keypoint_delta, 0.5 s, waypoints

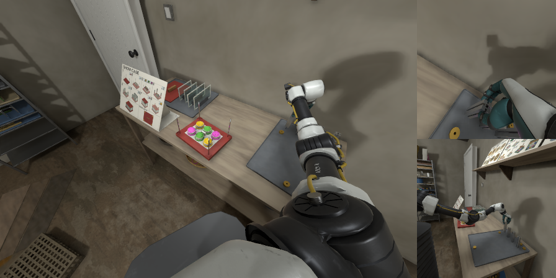R 501 503 634, 0 100 0, 64 0 76, 20, tips 15 29 124, 23 64 125, 7 64 126, -10 41 60, -21 40 55. Base. Camera 637, 1 76 65, 100 -1 0

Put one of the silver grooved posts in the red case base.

R415458500511499505483500489t501506499i500497499m500497499r500500498l500501499 B500500500
